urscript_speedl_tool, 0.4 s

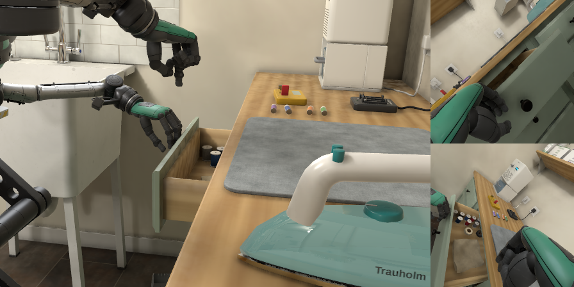R -66 172 925, 24 96 13, 63 -26 73, 0, tips 21 44 80, 17 48 124, 6 44 74, -10 40 67, -22 39 60. L -116 396 1201, 41 89 -18, -79 45 41, 15, tips 15 -32 124, 21 -62 125, 4 -62 125, -12 -61 121, -28 -65 109. Camera 471, 1 31 95, 100 -3 0

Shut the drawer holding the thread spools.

speedl(in_tool([0.000, 0.000, 0.000, 0.00, 0.00, 0.00]), a=5) # right
rq_move(255) # right
set_thumb([0.000, 0.000, 0.000]) # right
set_index([0.000, 0.000, 0.000]) # right
set_middle([0.000, 0.000, 0.000]) # right
set_ring([0.000, 0.000, 0.000]) # right
set_little([0.000, 0.000, 0.000]) # right
speedl(in_tool([-0.035, -0.098, 0.050, 0.25, -0.06, -0.10]), a=5) # left
rq_move(213) # left
set_thumb([0.000, 0.000, 0.000]) # left
set_index([0.000, 0.000, 0.000]) # left
set_middle([0.000, 0.000, 0.000]) # left
set_ring([-0.001, -0.002, 0.003]) # left
set_little([0.000, 0.000, 0.000]) # left
